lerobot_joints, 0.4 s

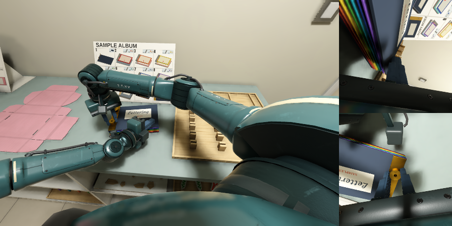R joints 71 14 -69 67 -113 97 47, 558 -80 62, 0 0 -100, -1 100 0, 22. L joints 77 3 -116 84 141 22 -142, 463 -218 51, 38 -88 -27, 16 -23 96, 0. Torso joints 354. Base. Head -36 44. Camera 96 -48 486, 58 -42 -69, -59 -81 0
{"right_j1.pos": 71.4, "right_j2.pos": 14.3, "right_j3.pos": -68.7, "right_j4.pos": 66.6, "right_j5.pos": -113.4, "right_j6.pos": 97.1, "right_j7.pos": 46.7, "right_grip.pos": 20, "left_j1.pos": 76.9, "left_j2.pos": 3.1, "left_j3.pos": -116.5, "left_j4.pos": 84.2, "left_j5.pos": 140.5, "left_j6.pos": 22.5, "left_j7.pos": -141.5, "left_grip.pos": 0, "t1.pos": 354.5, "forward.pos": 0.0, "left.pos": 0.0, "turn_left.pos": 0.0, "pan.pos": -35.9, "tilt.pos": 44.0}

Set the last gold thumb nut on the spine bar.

{"right_j1.pos": 68.5, "right_j2.pos": 12.9, "right_j3.pos": -63.1, "right_j4.pos": 66.7, "right_j5.pos": -118.6, "right_j6.pos": 100.3, "right_j7.pos": 94.4, "right_grip.pos": 11, "left_j1.pos": 77.0, "left_j2.pos": 3.0, "left_j3.pos": -116.7, "left_j4.pos": 84.2, "left_j5.pos": 140.9, "left_j6.pos": 22.4, "left_j7.pos": -141.6, "left_grip.pos": 0, "t1.pos": 354.3, "forward.pos": 0.0, "left.pos": 0.1, "turn_left.pos": 0.0, "pan.pos": -35.9, "tilt.pos": 44.0}
